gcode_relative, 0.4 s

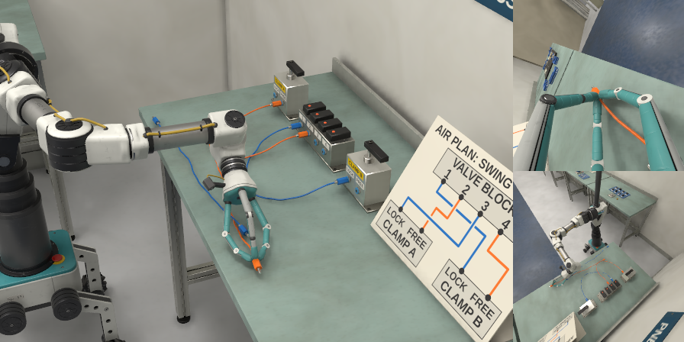R 481 -841 914, -11 -88 -46, 6 46 -89, 3, tips 0 -7 198, 8 2 199, -9 3 199. Base. Camera 64 -1983 1947, 29 78 -56, 93 -36 -1

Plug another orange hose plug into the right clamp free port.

G91 G1 X-0.1 Y0.5 Z6.6 A0.0 B0.0 C0.0 S0.0
